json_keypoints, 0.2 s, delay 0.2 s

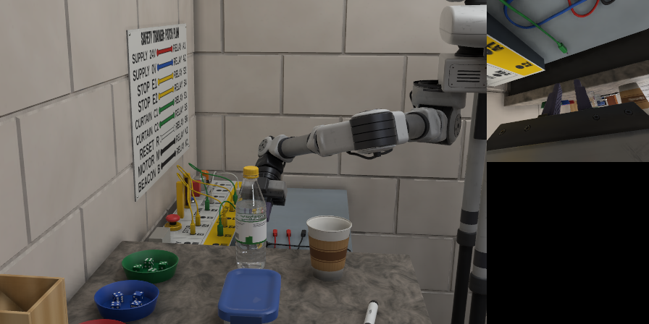R 665 267 122, 4 74 -67, -100 6 0, 25. Base. Camera 363 1634 641, 23 -94 -25, -97 -24 0
{"arm": {"points": [659.6, 177.4, 202.3, 687.0, 265.3, 122.1, 642.2, 267.8, 122.1]}, "base": [0.0, 0.0, 0.000]}

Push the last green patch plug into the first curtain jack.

{"arm": {"points": [698.4, 179.1, 136.8, 697.8, 271.3, 56.7, 654.3, 260.1, 56.8]}, "base": [0.0, 0.1, 0.000]}
